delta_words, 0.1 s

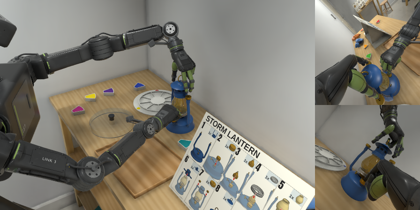R 51 802 1183, 42 72 56, 44 -70 57, 0, tips 21 44 81, 17 49 125, 6 44 74, -10 40 66, -22 38 60. L 83 660 1224, 0 100 0, -51 0 86, 95, tips 16 9 124, 24 -101 126, 6 -102 125, -10 -40 62, -21 -40 56. Base. Camera 870, -1 53 85, 100 2 0

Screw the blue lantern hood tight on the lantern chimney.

R right 2 down 17 near 3 tipnear 1 cw 1 tipleft 1t500500500i503485493r500499500l500501500 L right 1 down 1 away 1 ccw 10 close 1t499499500i500499500m500500500r500500502l501500502 B500500500
